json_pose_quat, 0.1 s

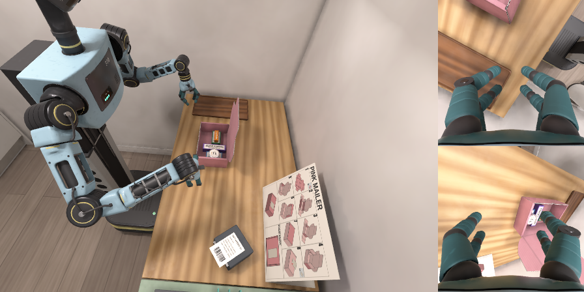R 451 -179 179, 4 46 -89, -22 87 44, 94, tips 19 -55 132, 19 56 132, -19 55 132, -19 -56 132. L 364 310 137, 17 -12 -98, -89 -45 -10, 31, tips 19 24 131, 19 -24 131, -19 -24 131, -19 24 131. Base. Camera 536 -631 950, 1 61 -79, 100 6 6
{"right": {"position": [0.451, -0.179, 0.179], "rotation": [0.045, -0.104, 0.966, 0.231], "gripper": 0.094, "thumb": [0.019, -0.055, 0.132], "index": [0.019, 0.056, 0.132], "middle": [-0.019, 0.055, 0.132], "ring": [-0.019, -0.056, 0.132]}, "left": {"position": [0.364, 0.310, 0.137], "rotation": [0.006, 0.845, -0.524, 0.105], "gripper": 0.031, "thumb": [0.019, 0.024, 0.131], "index": [0.019, -0.024, 0.131], "middle": [-0.019, -0.024, 0.131], "ring": [-0.019, 0.024, 0.131]}, "base": [0.000, 0.000, 0.000]}

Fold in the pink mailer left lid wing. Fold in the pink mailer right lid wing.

{"right": {"position": [0.498, -0.167, 0.173], "rotation": [0.128, -0.264, 0.926, 0.237], "gripper": 0.077, "thumb": [0.019, -0.045, 0.131], "index": [0.019, 0.046, 0.131], "middle": [-0.019, 0.045, 0.131], "ring": [-0.019, -0.046, 0.131]}, "left": {"position": [0.439, 0.304, 0.149], "rotation": [0.062, 0.818, -0.532, 0.209], "gripper": 0.032}, "base": [0.000, 0.000, 0.001]}
